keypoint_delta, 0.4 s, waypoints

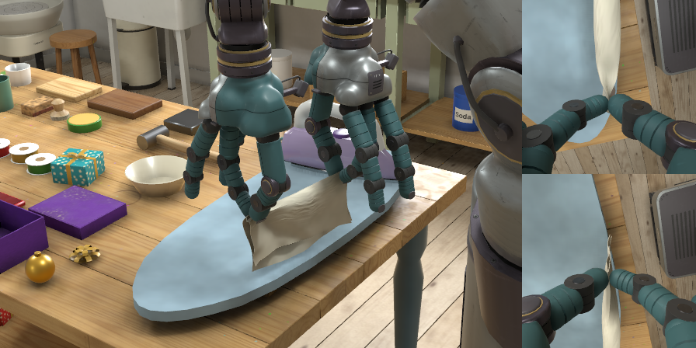R 118 664 1408, -3 100 3, 62 5 -78, 0, tips 0 -15 232, 37 124 232, 0 13 235, -37 125 232. L -40 664 1277, 1 100 0, 62 0 -78, 0, tips 0 13 232, 37 -124 232, 0 -12 235, -37 -125 232. Camera 866, -2 43 90, 100 4 0

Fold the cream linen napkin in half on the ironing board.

R526552465505500497505500497t500512495i500500500m500483493r500500500 L527551465503500495503501495t500489495i500499500m500518492r500500500
